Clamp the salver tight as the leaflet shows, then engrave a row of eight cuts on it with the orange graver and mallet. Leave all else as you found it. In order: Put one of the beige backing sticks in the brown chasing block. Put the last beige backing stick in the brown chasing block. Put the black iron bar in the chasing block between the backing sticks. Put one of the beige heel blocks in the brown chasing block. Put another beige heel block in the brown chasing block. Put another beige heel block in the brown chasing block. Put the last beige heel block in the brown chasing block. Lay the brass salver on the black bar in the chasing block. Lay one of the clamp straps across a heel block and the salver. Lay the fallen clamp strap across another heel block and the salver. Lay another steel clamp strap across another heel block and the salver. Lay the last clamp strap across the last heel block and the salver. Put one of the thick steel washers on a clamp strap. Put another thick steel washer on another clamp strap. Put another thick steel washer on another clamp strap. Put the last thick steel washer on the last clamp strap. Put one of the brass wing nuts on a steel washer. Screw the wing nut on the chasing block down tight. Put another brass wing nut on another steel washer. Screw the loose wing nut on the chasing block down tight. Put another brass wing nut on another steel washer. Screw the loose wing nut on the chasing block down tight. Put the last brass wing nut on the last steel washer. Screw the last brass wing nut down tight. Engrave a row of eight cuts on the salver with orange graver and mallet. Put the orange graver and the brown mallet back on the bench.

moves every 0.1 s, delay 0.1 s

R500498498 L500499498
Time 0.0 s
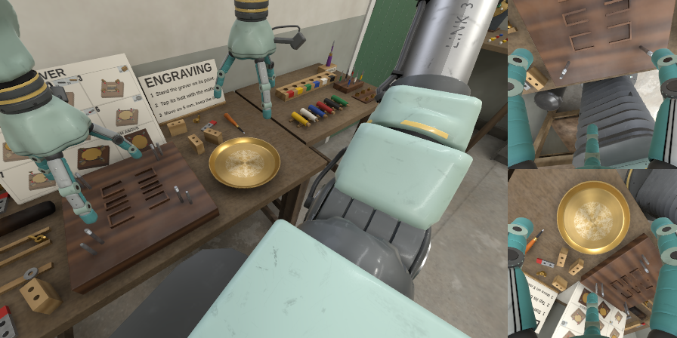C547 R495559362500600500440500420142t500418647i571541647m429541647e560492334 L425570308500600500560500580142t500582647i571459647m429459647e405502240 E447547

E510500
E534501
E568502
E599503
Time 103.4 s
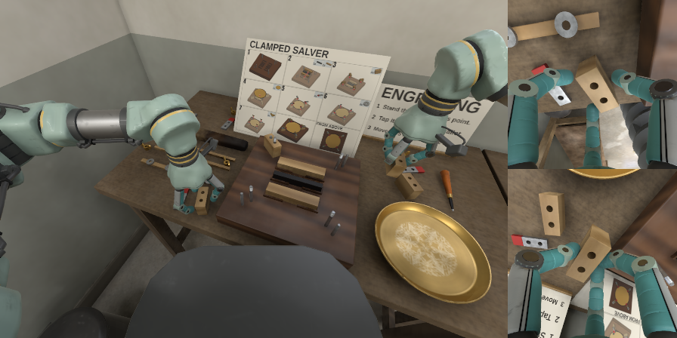C549 R586595340500600500405500532018t500475646i506511641m494511641e626550284 L461613323501600500600499501053t500535646i530483646m470483647e392552309 E500549

R491485499500467499500i491483490m509483490 Lt500489500i490506500m511506500
R488481499500456498500 Lt500497500i498501500m502501499
R486478499500448498500 L499494499t500492496i490506495m510507494
R483479499500445498500 L499486499t500483492i481513489m520513488e501496501
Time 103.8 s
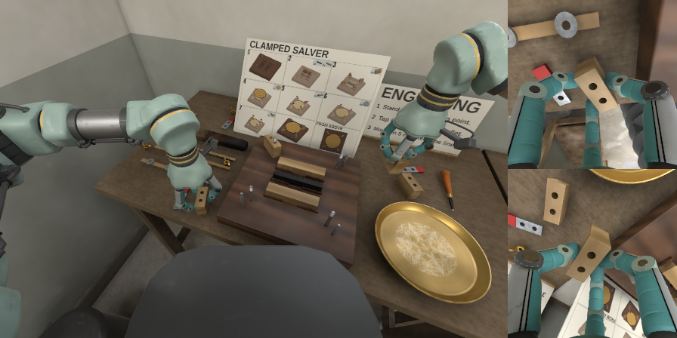C549 R584591340501600501400501495017t500475646i506511641m494511641e625545286 L461613323501600500600499501035t500526647i521487647m479487647e392552309 E500549

R482481499500443498500i492482491m508483491 L500474499t500477488i475517483m525516484
R480485499500443498500 L500463499t500477488i483515488m518515488
R478488499501443498500 L500458499t500473487i491515493m509516493
R476492499501443499500 L500460499t500475488i495516495m504517495
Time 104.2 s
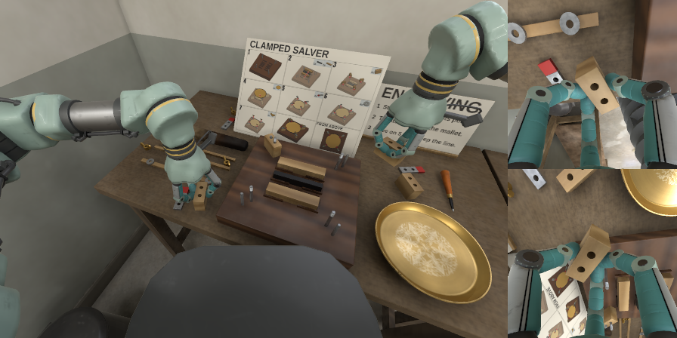C549 R578585340503600502423503436017t500475646i506511641m494511641e622539288 L461604323501600500600499501017t500525646i507489640m494489640e392546308 E500549

R474495498501443499500 L500469499i496516495
R473496499501443499500 Li496517494m503518494
R473497499501443500500i493482491m507482491 L499492499
R473496499501443500500 L499497499i498518494m502519494
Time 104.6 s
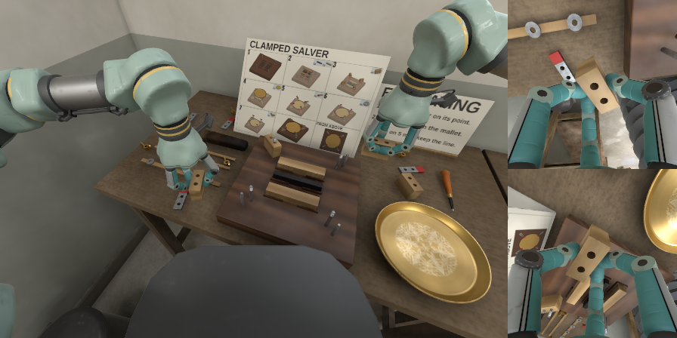C549 R569584340502600504478505402017t500475646i506511641m494511641e619536291 L461595323501600500600499501017t500526646i507490641m494490641e392542308 E500549

R476499499501448500500
R480503499501458500500 Lt500474487i499518495m500519495
R486505499501471500500
R492503499501484501500 Lt500473486i501518495m498520495
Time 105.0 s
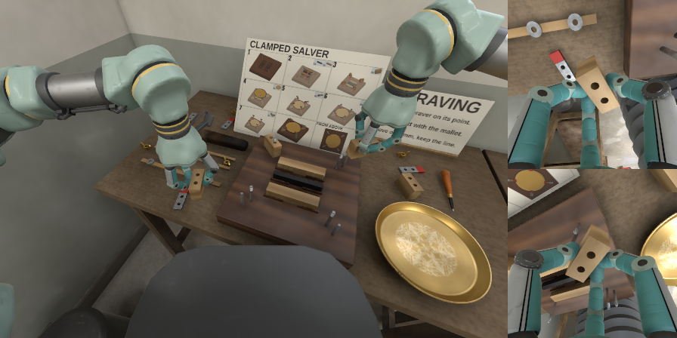C549 R562584340499600505534505406017t500475646i506511641m494511641e617535294 L461595323501600500600499501017t500526646i507490641m494490642e393541308 E500549

R497501499i494482492m506482492
Li503519495m497520495
hold
hold
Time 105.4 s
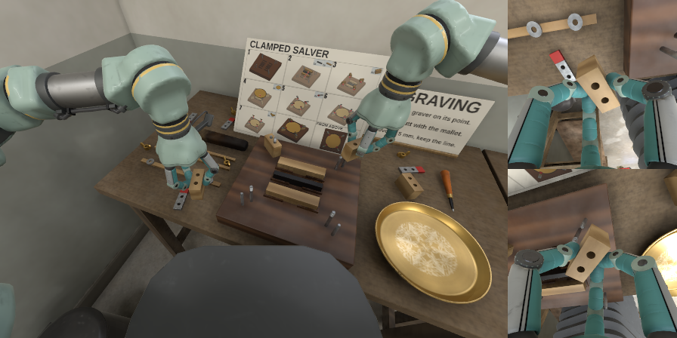C549 R561585340498600506543506410017t500475646i506511641m494510641e617535294 L461595323501600500600499501017t500527646i507491641m493491642e392541308 E500549

hold
R496500506499501500500
R493502513i495482492m505482492
R492504514499502500500
